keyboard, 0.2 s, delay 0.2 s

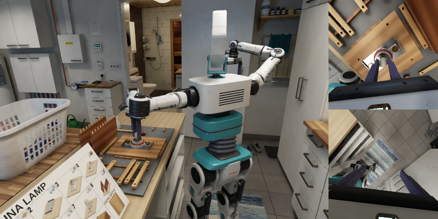R 511 327 1601, 0 100 0, 91 0 42, 128. L -181 551 1130, 0 100 0, -72 0 69, 30. Base. Camera 647, -1 33 94, 100 3 0

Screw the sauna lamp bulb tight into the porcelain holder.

L> d1 w1 e24 x2
